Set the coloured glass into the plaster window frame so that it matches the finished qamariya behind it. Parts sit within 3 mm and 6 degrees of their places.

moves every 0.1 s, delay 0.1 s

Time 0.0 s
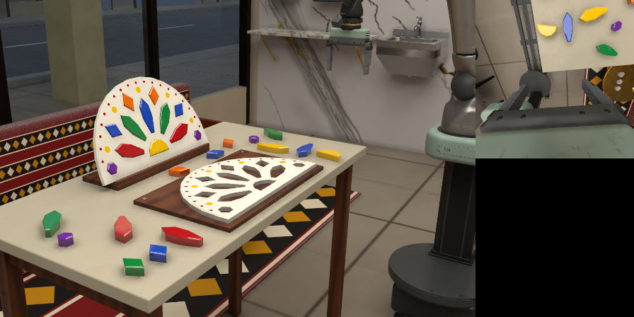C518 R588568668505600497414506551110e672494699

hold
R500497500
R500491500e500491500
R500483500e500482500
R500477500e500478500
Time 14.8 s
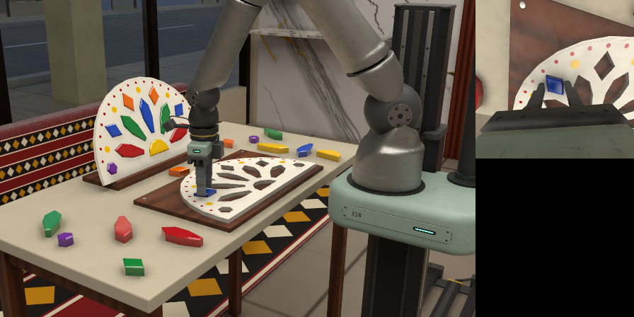C518 R479618552499600494519506598041e528486530

R476488481
R468493474500499500500
R462498470500499500500
R459500468500499500500
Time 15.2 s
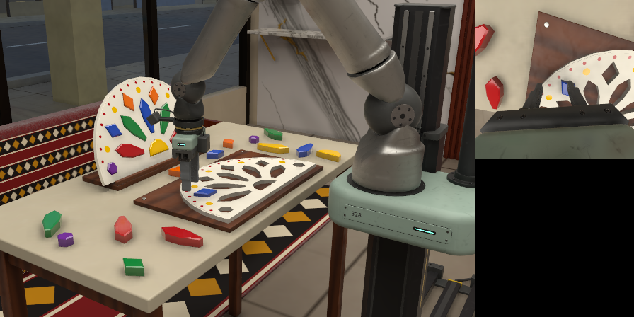C518 R468614543499600494518506598049e525489524

R458500467500498500500
R459500467
R459500467500499500500
R459501467500498500500
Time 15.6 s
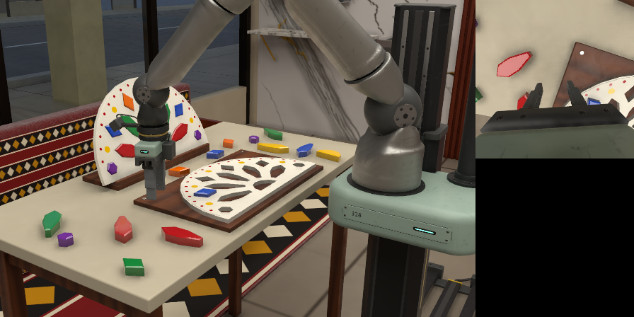C518 R450614529500600495516505599049e517497516

R460501467
R460501467499499501500
R458500467499498501500
R458502469
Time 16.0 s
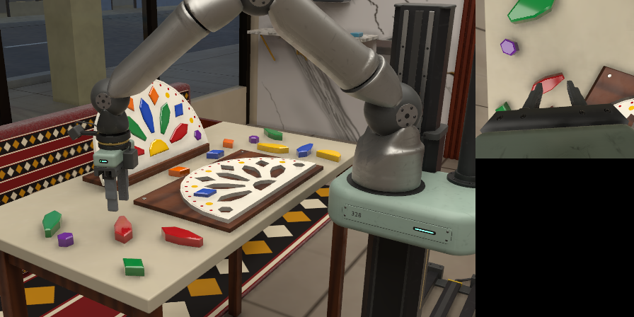C518 R432614514500600494514506599049e508508510

R460505469500499501500
R466508473500499501500
R473510479
R482511487500499500500
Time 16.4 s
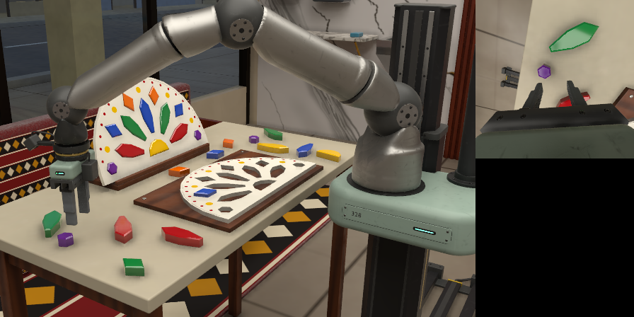C518 R416616501500600495512505599049e500524506

R492509494
R498505498
hold
R500501500
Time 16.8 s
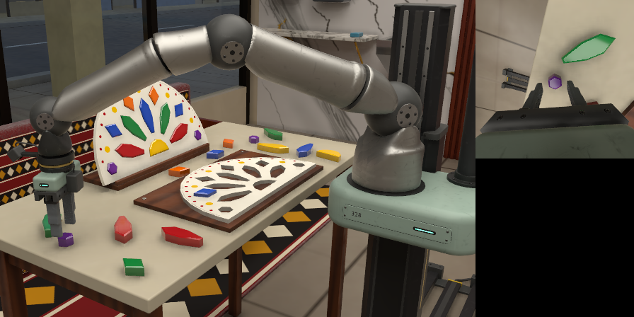C518 R412619499500600495511505599049e499528505

hold
hold
R500504500
R500508501
R500511501
